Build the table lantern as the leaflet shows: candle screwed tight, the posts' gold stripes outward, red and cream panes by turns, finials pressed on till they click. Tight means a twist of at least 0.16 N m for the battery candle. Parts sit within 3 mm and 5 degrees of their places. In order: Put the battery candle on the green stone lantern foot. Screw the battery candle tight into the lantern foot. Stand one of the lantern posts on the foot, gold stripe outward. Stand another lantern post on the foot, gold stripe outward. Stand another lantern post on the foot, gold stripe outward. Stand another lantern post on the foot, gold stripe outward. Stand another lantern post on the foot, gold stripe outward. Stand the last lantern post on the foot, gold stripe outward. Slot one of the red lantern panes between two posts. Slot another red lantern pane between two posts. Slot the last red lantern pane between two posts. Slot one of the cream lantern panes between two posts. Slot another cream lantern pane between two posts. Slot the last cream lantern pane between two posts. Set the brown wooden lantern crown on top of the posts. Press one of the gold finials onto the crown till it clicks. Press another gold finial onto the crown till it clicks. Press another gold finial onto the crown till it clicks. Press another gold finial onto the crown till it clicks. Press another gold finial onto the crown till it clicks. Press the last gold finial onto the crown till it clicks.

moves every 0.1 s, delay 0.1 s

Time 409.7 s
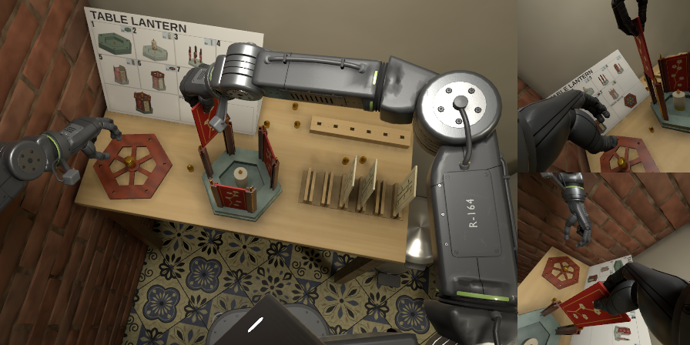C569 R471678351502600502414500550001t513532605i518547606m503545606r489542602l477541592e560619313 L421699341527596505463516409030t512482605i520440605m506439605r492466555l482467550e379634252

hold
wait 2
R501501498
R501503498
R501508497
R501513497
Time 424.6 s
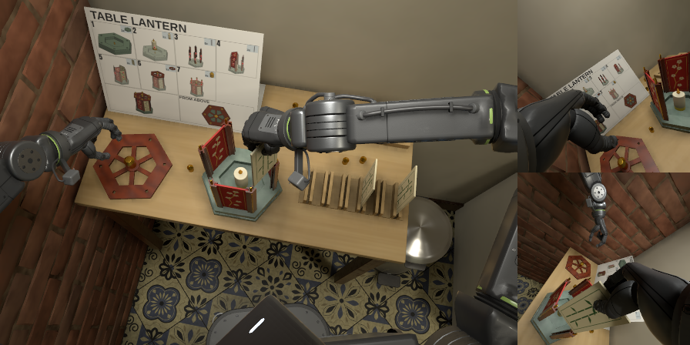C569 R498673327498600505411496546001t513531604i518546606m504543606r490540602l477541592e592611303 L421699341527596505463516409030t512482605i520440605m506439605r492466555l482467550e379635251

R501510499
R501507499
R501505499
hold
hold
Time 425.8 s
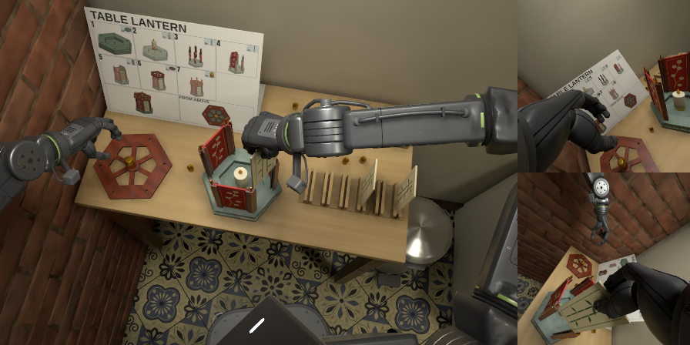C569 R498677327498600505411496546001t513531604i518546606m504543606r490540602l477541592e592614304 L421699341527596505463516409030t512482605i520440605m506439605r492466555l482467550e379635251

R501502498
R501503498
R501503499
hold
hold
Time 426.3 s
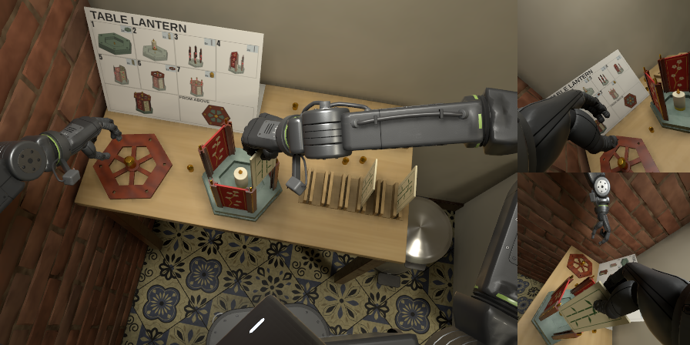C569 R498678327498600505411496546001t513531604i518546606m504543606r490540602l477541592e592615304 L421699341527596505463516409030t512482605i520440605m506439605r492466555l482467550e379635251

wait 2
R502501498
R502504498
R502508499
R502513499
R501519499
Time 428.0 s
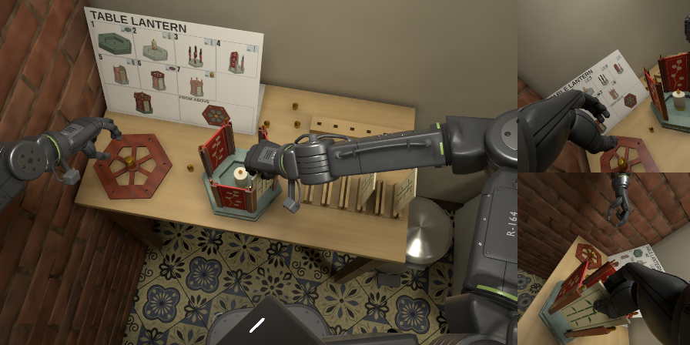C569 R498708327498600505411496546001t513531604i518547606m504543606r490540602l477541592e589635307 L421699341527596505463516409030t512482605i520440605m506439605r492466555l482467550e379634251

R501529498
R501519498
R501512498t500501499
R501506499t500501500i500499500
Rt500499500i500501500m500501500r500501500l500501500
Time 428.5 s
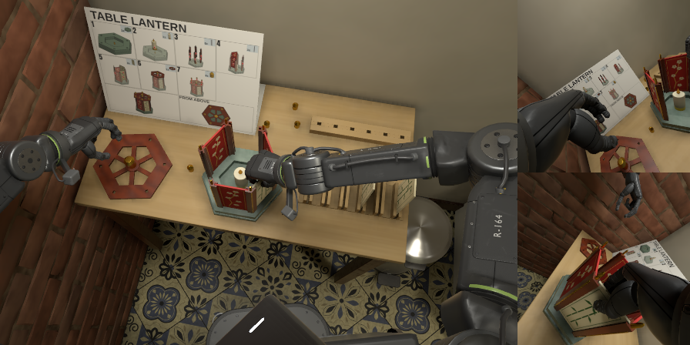C569 R498719327498600505411496546002t513530604i518546606m504543606r490540602l477541592e587644306 L421699341527596505463516409030t512482605i520440605m506439605r492466555l482467550e379634251

Rt500499500i500502500m500502500r500502500l500502500
Rt500498500i500503500m500503500r500503500l500503500
Rt500497500i500503500m500503500r500503500l500503500
Rt500494500i500506500m500508500r500509500l499507500
Rt500491500i500509500m500510499r500513500l499513500
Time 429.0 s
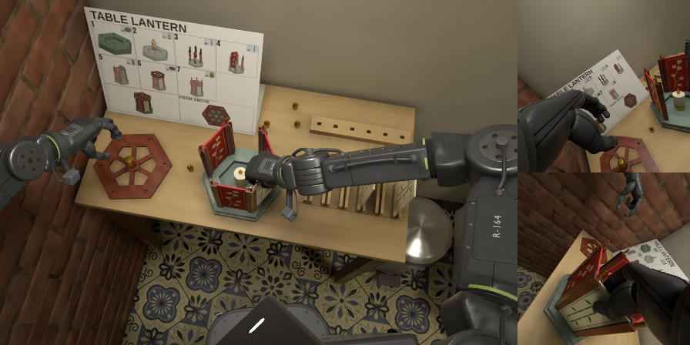C569 R498720327498600505411496546008t513528604i518550606m504547606r490543602l477544592e587644306 L421699341527596505463516409030t512482605i520440605m506439605r492466555l482467550e379634251

Rt500494500m500510500l500515500
Ri500504500m500506500r500508500l501510500
Rr500505500l501505500
Rr500503500
hold
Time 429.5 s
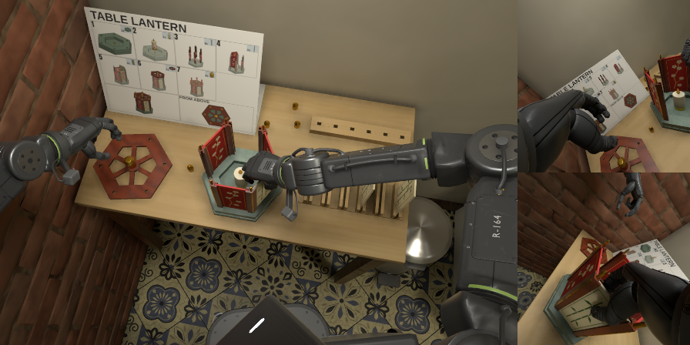C569 R498720327498600505411496546024t513521604i518558606m504558606r490558602l477559592e587644306 L421699341527596505463516409030t512482605i520440605m506439605r492466555l482467550e379634251

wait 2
R501494499e499492502
R501486499
R502475498
R504467498
R512463498500497500500
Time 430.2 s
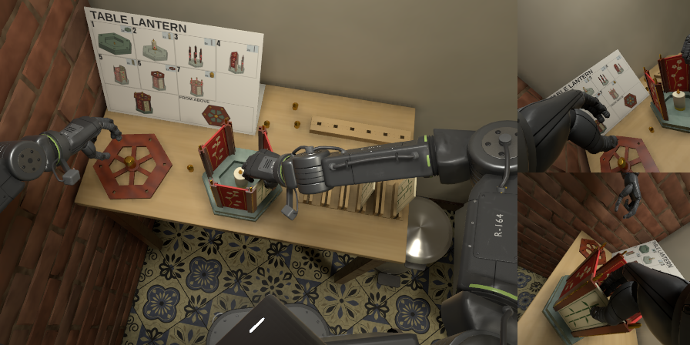C569 R498716327498600505411496546024t513521604i518557606m504558606r490558602l477559592e588640307 L421699341527596505463516409030t512482605i520440605m506439605r492466555l482467550e379634251

R523464498500495500500
R540471498499491500500
R555480498499489500500
R567489499498488500500e545465471
R574496499498489499500e549480464
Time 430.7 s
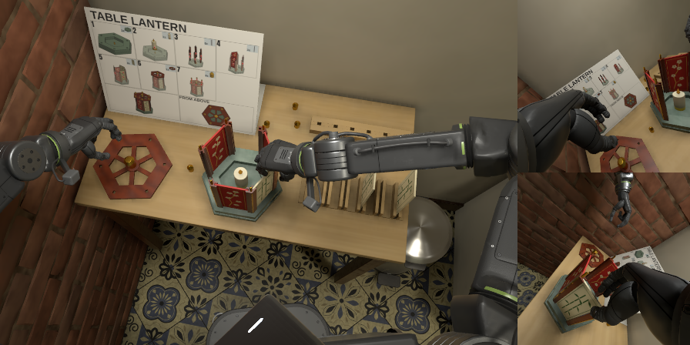C569 R510704326498600505407496537024t513521604i518557606m504558606r490558602l477559592e600626300 L421699341527596505463516409030t512482605i520440605m506439605r492466555l482467550e379634251

R578501500498490499500e553500456
R579503499499490499500e556516448
R580505499499490499500
R581505498499490499500
R582506498498491499500
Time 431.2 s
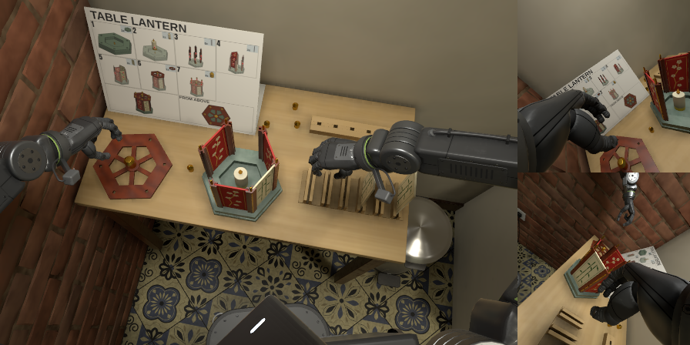C569 R540705326499600503403498525024t513521604i518557606m504558606r490558602l477559592e620629281 L421699341527596505463516409030t512482605i520440605m506439605r492466555l482467550e379634251

R581505497498492500500
R581506497498492500500
R579506496499493500500
R572509497499493499500
R562511497
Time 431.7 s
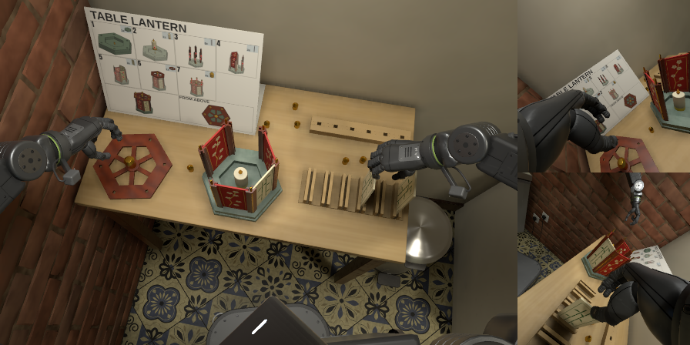C569 R570707325499600501401498514024t513521604i518557606m504558606r490558602l477559592e629633265 L421699341527596505463516409030t512482605i520440605m506439605r492466555l482467550e379634252

R545512497499496499500
R530512498
R516509498
hold
hold
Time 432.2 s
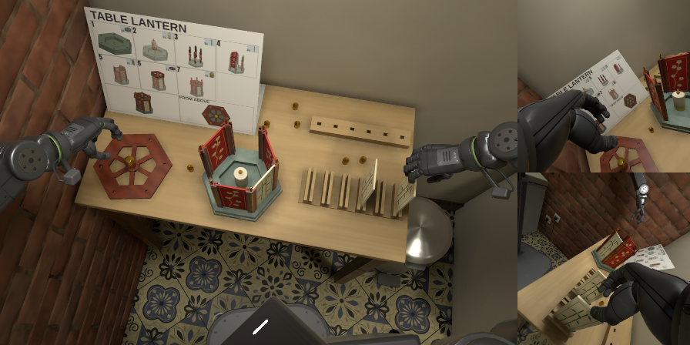C569 R584711325499600500401499510024t513521604i518557606m504558606r490558602l477559592e630634262 L421699341527596505463516409030t512482605i520440605m506439605r492466555l482467550e379634252

hold
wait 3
R499499500
hold
hold
hold
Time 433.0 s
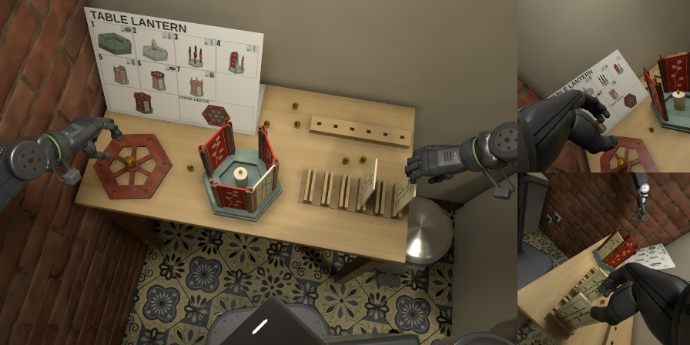C569 R585711325499600500401499510024t513521604i518557606m504558606r490558602l477559592e630634263 L421699341527596505463516409030t512482605i520440605m506439605r492466555l482467550e379634252

hold
R499505498
R499511498
R499521498e496502510
R499528499
R499531499
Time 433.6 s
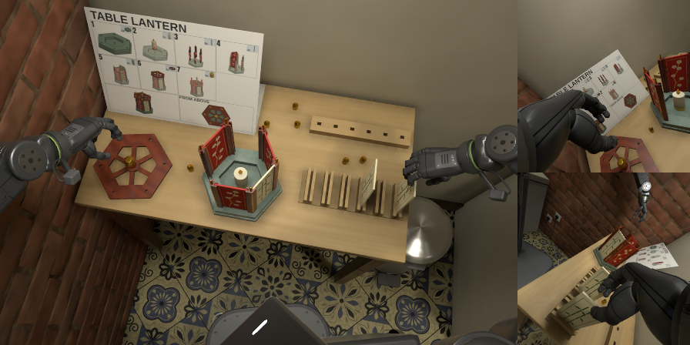C569 R584717324499600500401499510024t513521604i518557606m504558606r490558602l477559592e629635265 L421699341527596505463516409030t512482605i520440605m506439605r492466555l482467550e379634252

R500531499
R500526498
R500518499
R500510499
hold
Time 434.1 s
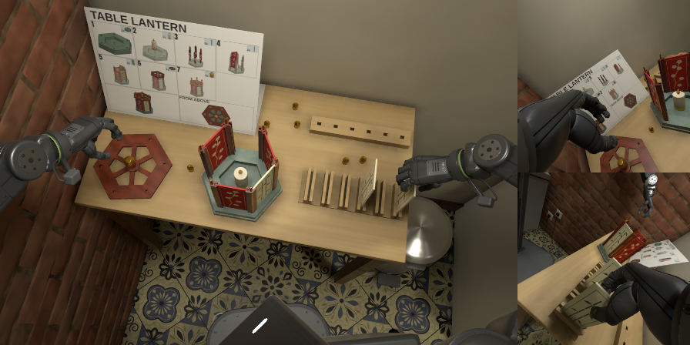C569 R584726324499600500401499510024t513521604i518557606m504558606r490558602l477559592e627638269 L421699341527596505463516409030t512482605i520440605m506439605r492466555l482467550e379634252

hold
R500500499t500503500i500496500m499496500r500497500l500497500
Rt500505500i500494500m499494500r500495500l500495500
Rt500505500i500494500r500495500l500495500
Rt500504500i500494500m500494500r500495500l500495500
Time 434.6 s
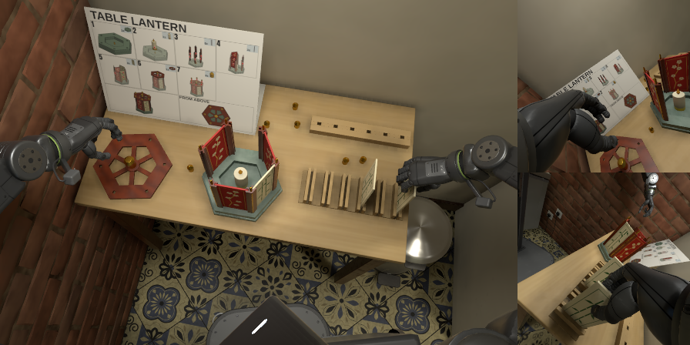C569 R584726324499600500401499510017t513524604i518553606m503553606r490555602l477556592e627638269 L421699341527596505463516409030t512482605i520440605m506439605r492466555l482467550e379634252

Rt500504500i500494500m500494500r500495500l500495500
Rt499504500i500494500m500494500r500495500l500495500
Rt499504500i500493499m500494499r500495500l500495500
Rt500504500m500494499r500495500l500495500
Rt500505500r500495500l500495500
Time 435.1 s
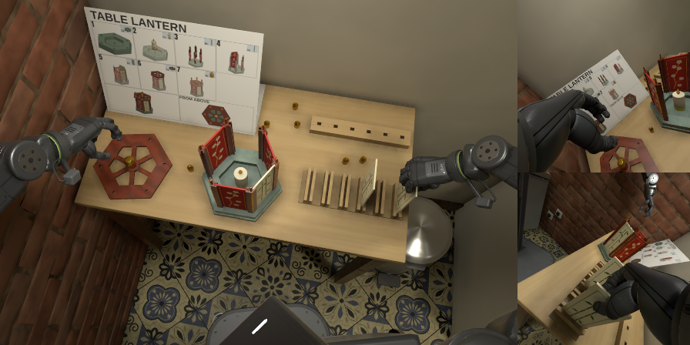C569 R584726324499600500401499510002t512529605i518545606m503545605r490547602l477549592e627638269 L421699341527596505463516409030t512482605i520440605m506439605r492466555l482467550e379634252

Rt500502499m501500500r500492500l500493500
Ri500499500l500494500
hold
Ri500498499r500499499
R500497499r500499499
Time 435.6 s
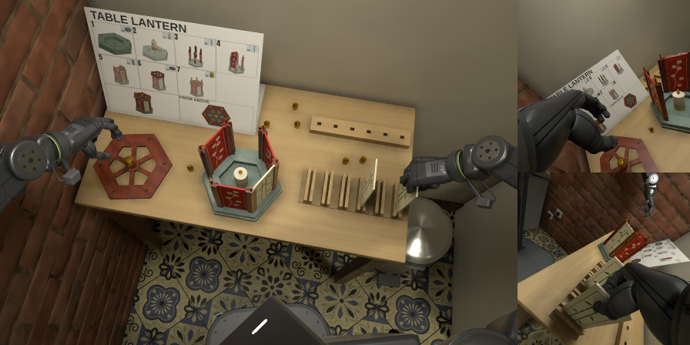C569 R584726324499600500401499510002t512529604i518544606m504544605r489540603l476541592e627638269 L421699341527596505463516409030t512482605i520440605m506439605r492466555l482467550e379634252

R500494499
R500489499
R500485499
R500482498
R500481498
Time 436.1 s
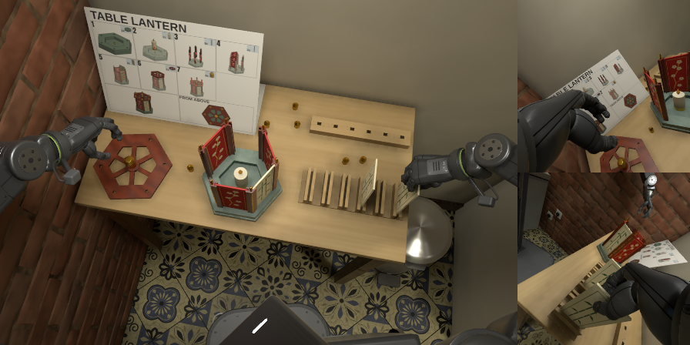C569 R584723324500600500401499510002t512529604i518544605m504544605r489540602l477540592e628637267 L421699341527596505463516409030t512482605i520440605m506439605r492466555l482467550e379634252

R500483499
R500487499
R500492499
R500495499
hold
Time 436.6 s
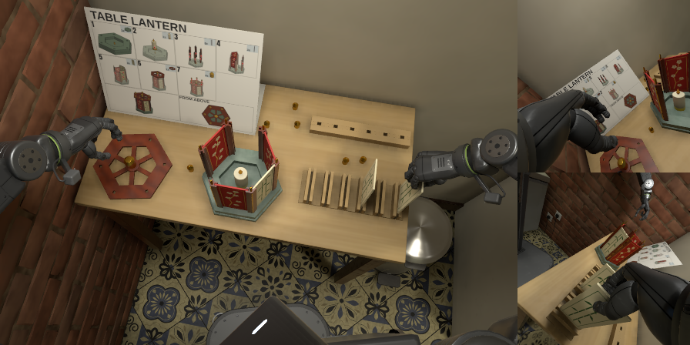C569 R584718324500600500401500510002t512529604i518544605m504544605r489540602l477540592e629636265 L421699341527596505463516409030t512482605i520440605m506439605r492466555l482467550e379634252

hold
hold
R496490498500504500500
R493480498500507500500
R487464496501513500500
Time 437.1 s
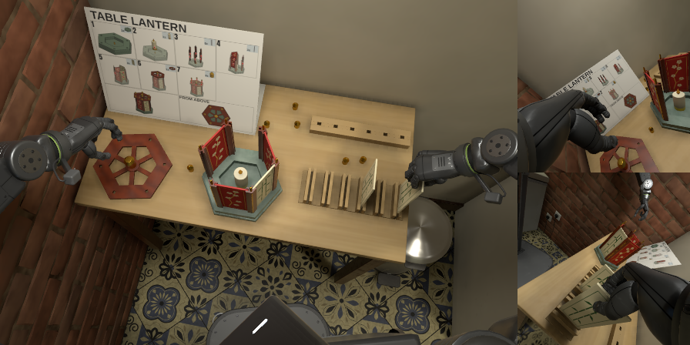C569 R583716324500600500401500513002t512529604i518544605m504544605r489540602l477540592e629635264 L421699341527596505463516409030t512482605i520440605m506439605r492466555l482467550e379634252

R482450495501517500500
R477438493500522500500
R474431493500524500500
R470431495500527500500
R466434498500529500500
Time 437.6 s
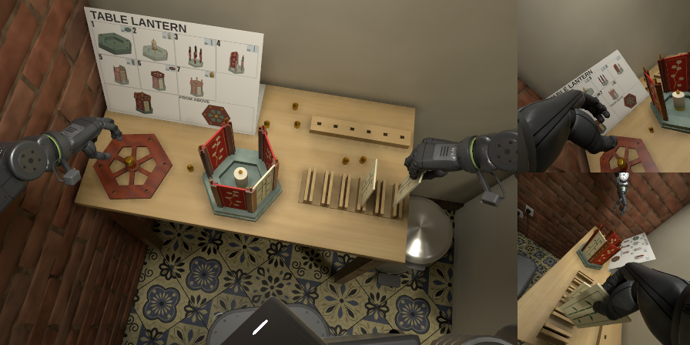C569 R576697323500600501407500536002t512529604i518544605m504544605r489540602l477540592e632632255 L421699341527596505463516409030t512482605i520440605m506439605r492466555l482467550e379634252

R458444505500532501500
R450455512500535501500e492488528 Le499500501
R442468520500538501500e484481549
R435476526500540501500e472476568
R430482530501540501500e459475580
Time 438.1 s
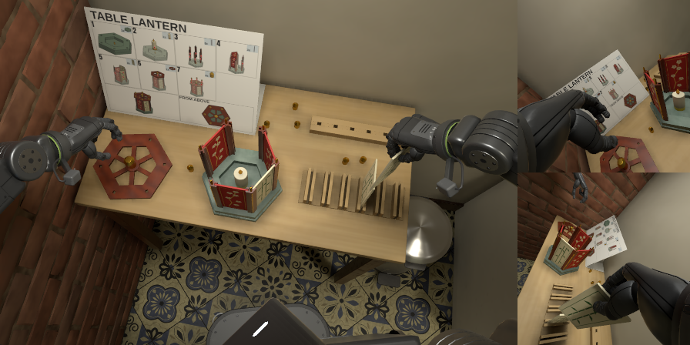C569 R557677328502600499435502576002t512529604i518544605m504544605r489540602l477540592e629626264 L421699341527596505463516409030t512482605i520440605m506439605r492466555l482467550e379634252

R428485531501537501500
R426486532502532501500
R426488531502527501500
R426489531501523501500e424484566
R426491530501520501500e419480556
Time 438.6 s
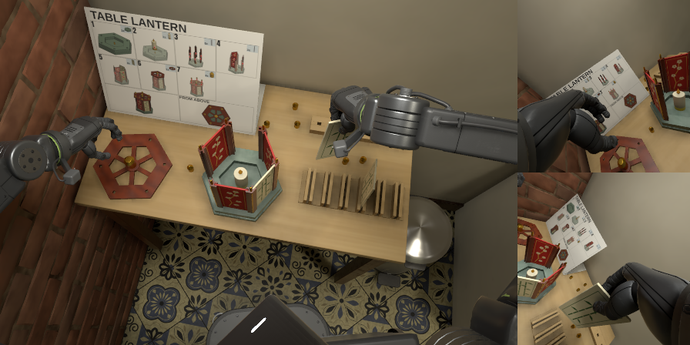C569 R529672341501600500471501596002t512529604i518544605m504544605r489540602l477540592e607618294 L421699341527596505463516409030t512482605i520440605m506439605r492466555l482467550e379634252

R426492530500518501500e411472546
R426492530500518500500e408467535
R428492530500518500500e405468525
R431493529501517500500e409479517
R440496526501515500500e421492511
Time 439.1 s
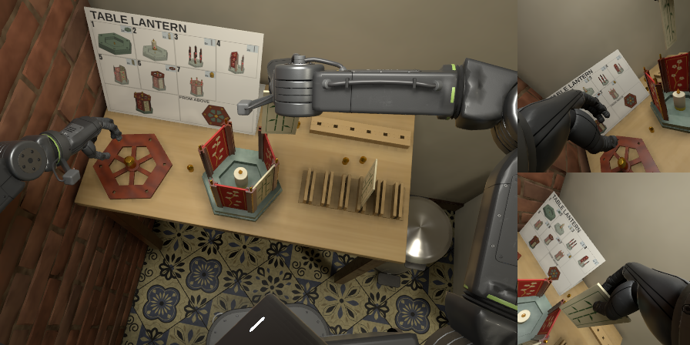C569 R501669354501600499495502600002t512529604i518544605m504544605r489540602l477540592e573607308 L421699341527596505463516409030t512482605i520440605m506439605r492466555l482467550e379634251

R452499521501512500500
R468504514500508501500
R482506508500505501500
R492505503
hold
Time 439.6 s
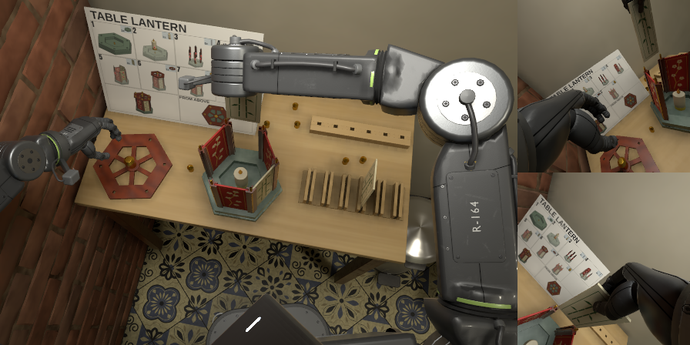C569 R488670360501600499506501600002t512529604i518544605m504544605r489540602l477540592e557608311 L421699341527596505463516409030t512482605i520440605m506439605r492466555l482467550e379634251

hold
hold
R501500499
hold
hold
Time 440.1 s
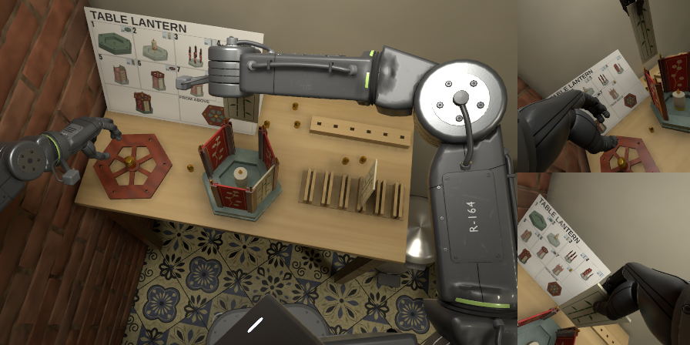C569 R487670360501600499506501600002t512529604i518544605m504544605r489540602l477540592e556609311 L421699341527596505463516409030t512482605i520440605m506439605r492466555l482467550e379634251

hold
R503499498
R503499498
hold
hold
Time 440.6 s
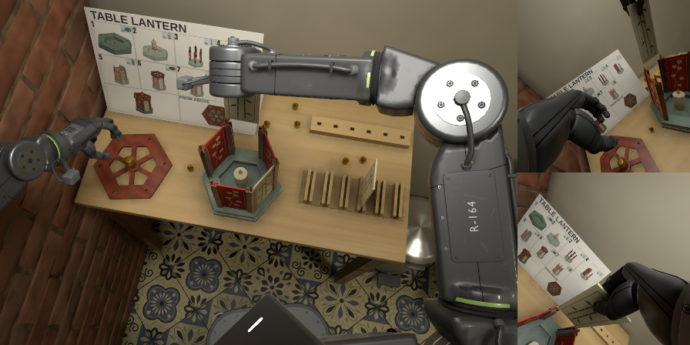C569 R488670360501600499506501600002t512529604i518544605m504544605r489540602l477540592e556609311 L421699341527596505463516409030t512482605i520440605m506439605r492466555l482467550e379634251

hold
R502500499501500499500
R502501499501500497500
hold
R501501499
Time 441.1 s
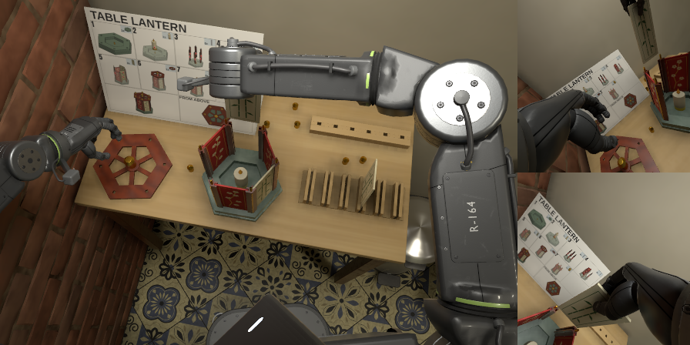C569 R488671360503600499506500600002t512529604i518544605m504544605r489540602l477540592e556609311 L421699341527596505463516409030t512482605i520440605m506439605r492466555l482467550e379634251

R501504499500500499500
R502509499
R502512499
R502513499
R501512498
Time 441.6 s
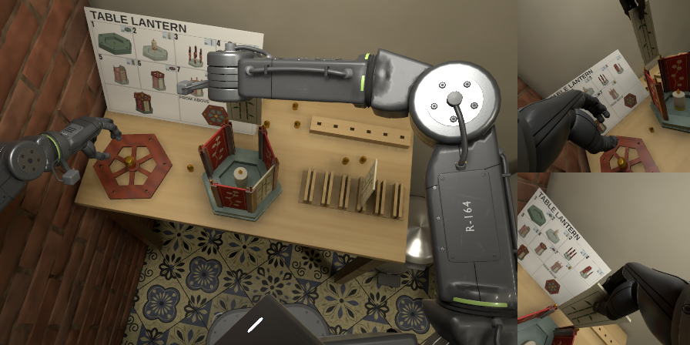C569 R488674360504600499506500600002t512529604i518544605m504544605r489540602l477540592e555610311 L421699341527596505463516409030t512482605i520440605m506439605r492466555l482467550e379634251

R501510498
R501507498
R501504499
R502502499
hold
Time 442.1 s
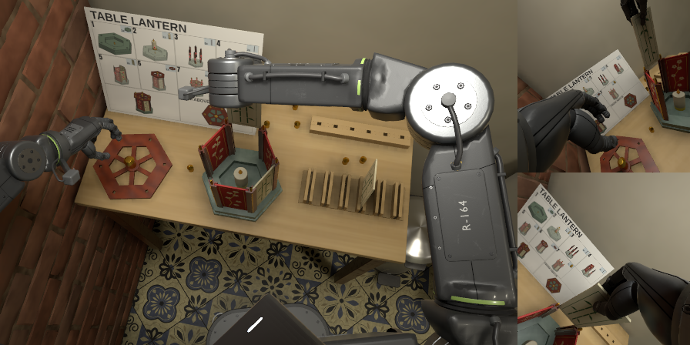C569 R488677360504600499506500600002t512529604i518544605m504544605r489540602l477540592e555612311 L421699341527596505463516409030t512482605i520440605m506439605r492466555l482467550e379634251

hold
hold
hold
R501500498500499500500
hold
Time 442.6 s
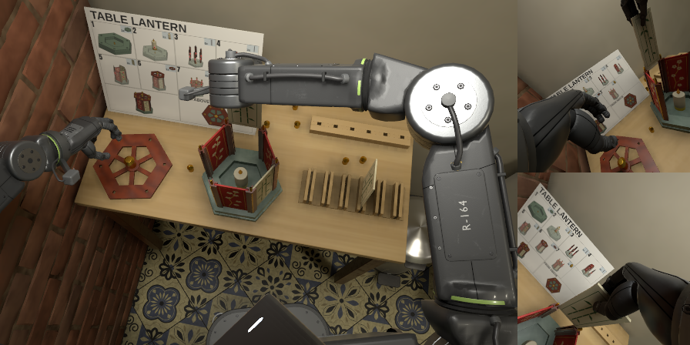C569 R488677360504600499506500600002t512529604i518544605m504544605r489540602l477540592e555612312 L421699341527596505463516409030t512482605i520440605m506439605r492466555l482467550e379634251

R501501498
R501502499
R501502499
R501503499
hold
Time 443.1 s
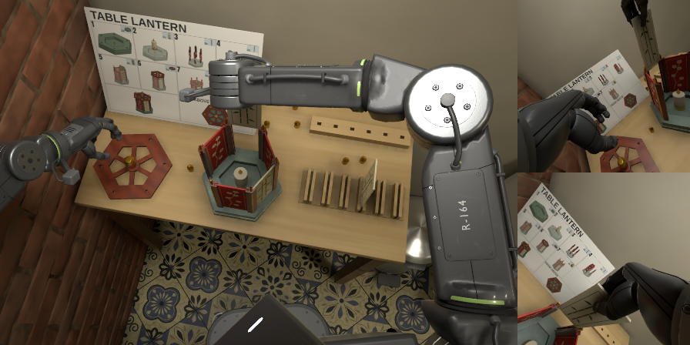C569 R488678360504600499505500600002t512529604i518544605m504544605r489540602l477540592e555613312 L421699341527596505463516409030t512482605i520440605m506439605r492466555l482467550e379634251

R502502499
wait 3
R501499498
hold
hold
R501501499
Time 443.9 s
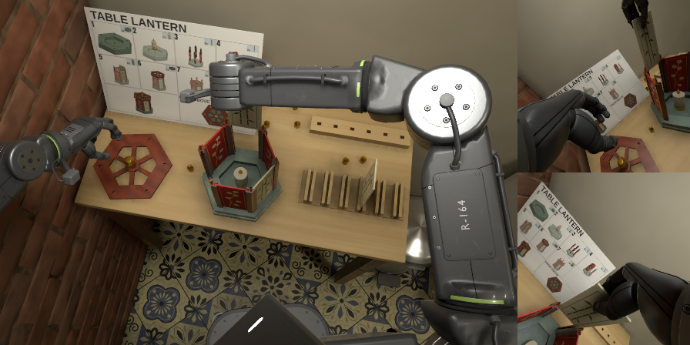C569 R488679360504600499505500600002t512529604i518544605m504544605r489540602l477540592e555613312 L421699341527596505463516409030t512482605i520440605m506439605r492466555l482467550e379634251

R501504499
R501508499
R501513498e495506501
R501518498e494507501
R500524498
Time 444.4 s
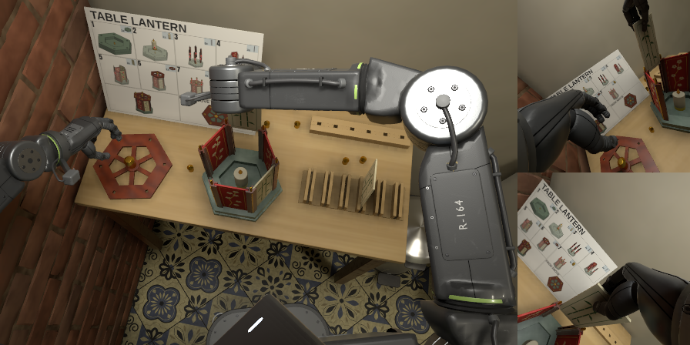C569 R488682360504600499505500600002t512529604i518544605m504544605r489540602l477540592e554615312 L421699341527596505463516409030t512482605i520440605m506439605r492466555l482467550e379634251

R501531498
R501537499
R501542499
R501546499
R501548499
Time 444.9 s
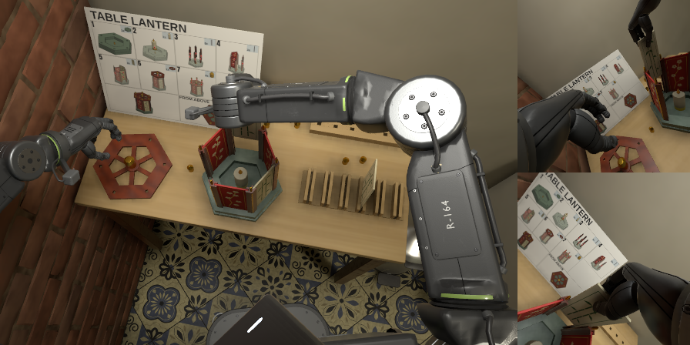C569 R487697360504600499505501600002t512529604i518544605m504544605r489540602l477540592e551623313 L421699341527596505463516409030t512482605i520440605m506439605r492466555l482467550e379634251

R501549499e494540500
R501547499
R501544498
R502536498
R502528498
